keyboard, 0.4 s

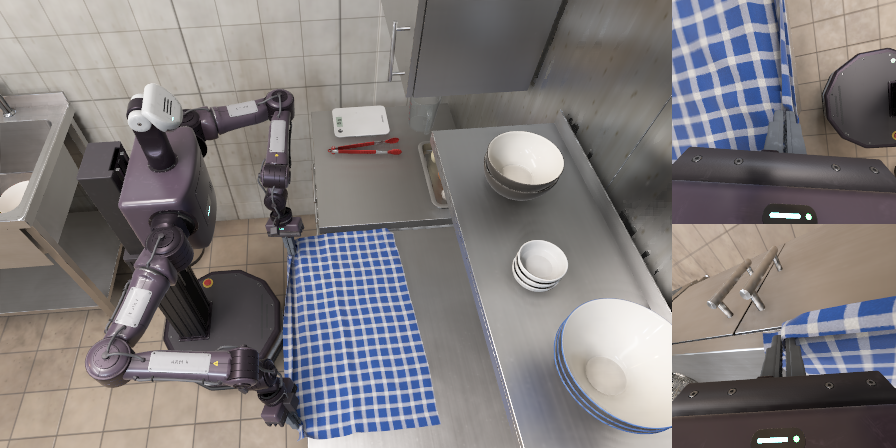R -127 1301 300, 36 88 -32, 25 24 94, 4. L -167 1300 839, 16 94 -31, -96 22 15, 2. Camera 2172, -1 81 59, 100 2 0

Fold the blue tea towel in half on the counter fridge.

R> d1 r3 w3 z3 L> d2 r2 s3 z15
